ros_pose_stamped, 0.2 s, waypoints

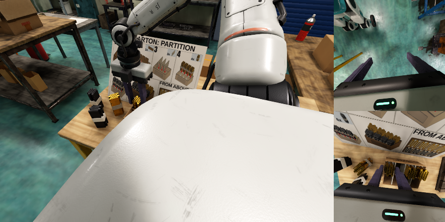R 360 -455 93, 0 0 -100, -100 3 0, 44. L 376 462 346, 0 0 -100, 0 100 0, 128. Base. Head -70 46. Camera 98 -75 503, 24 -65 -72, -94 -34 0
right_pose: {position: {x: 0.3598, y: -0.4546, z: 0.0930}, orientation: {x: 0.696, y: -0.718, z: 0.001, w: 0.000}}
right_gripper: {position: 0.0438}
left_pose: {position: {x: 0.3758, y: 0.4624, z: 0.3455}, orientation: {x: 0.000, y: 1.000, z: -0.001, w: 0.001}}
left_gripper: {position: 0.1280}
base: {forward: 0.0000, left: 0.0000, turn_left: 0.000}
head: {pan: -1.219, tilt: 0.802}

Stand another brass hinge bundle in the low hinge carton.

right_pose: {position: {x: 0.3598, y: -0.4552, z: 0.0943}, orientation: {x: 0.696, y: -0.718, z: 0.000, w: 0.001}}
left_pose: {position: {x: 0.3757, y: 0.4623, z: 0.3457}, orientation: {x: 0.000, y: 1.000, z: -0.001, w: 0.001}}
base: {forward: 0.0001, left: 0.0000, turn_left: 0.000}
